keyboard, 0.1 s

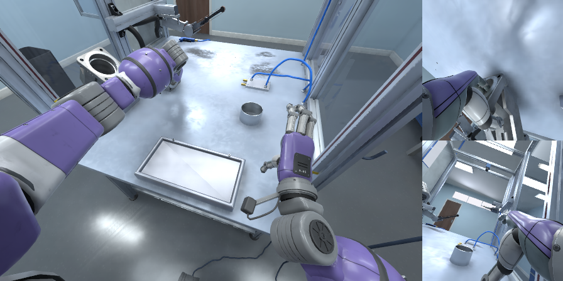R 162 310 264, 2 56 83, 31 -79 53, 96, tips 15 -36 107, 21 130 107, 4 130 108, -13 131 105. L -213 347 666, -78 25 58, -56 -70 -44, 45, tips 15 -16 124, 21 -75 125, 4 -75 125, -12 -76 122. Camera 430, 0 77 64, 100 0 0

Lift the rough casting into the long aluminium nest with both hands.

L> x8 thumb 0 -1 0 index 0 2 0 middle 0 2 0 ring 0 2 0
